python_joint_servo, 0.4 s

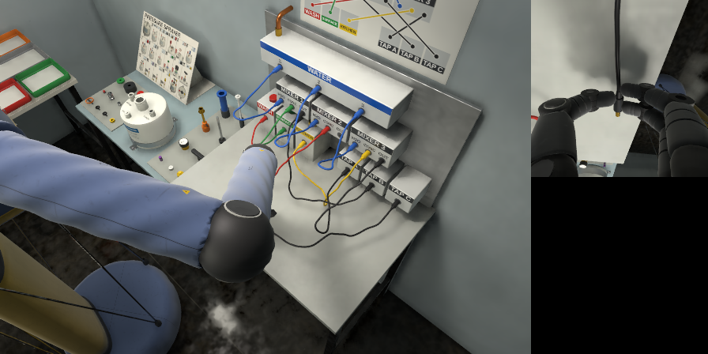R joints 80 61 -118 108 -52 -10 -59, 584 -404 857, -2 12 -99, -98 -20 0, 7, tips 0 -17 159, 15 10 160, -15 14 160. Torso joints 923. Base. Camera 255 -969 1961, 35 49 -80, 76 -64 -6
arm.servo_j([1.391, 1.069, -2.062, 1.879, -0.901, -0.171, -1.036])
arm.gripper.move(0.007)
arm.move_thumb(0.000, -0.017, 0.159)
arm.move_index(0.015, 0.010, 0.160)
arm.move_middle(-0.015, 0.014, 0.160)
torso.move(0.923)
base.move(0.000, 0.000, 0.000)

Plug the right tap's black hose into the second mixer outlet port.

arm.servo_j([1.466, 1.113, -2.031, 1.932, -0.982, -0.149, -0.845])
arm.gripper.move(0.000)
arm.move_thumb(0.000, -0.009, 0.155)
arm.move_index(0.015, 0.003, 0.157)
arm.move_middle(-0.015, 0.008, 0.157)
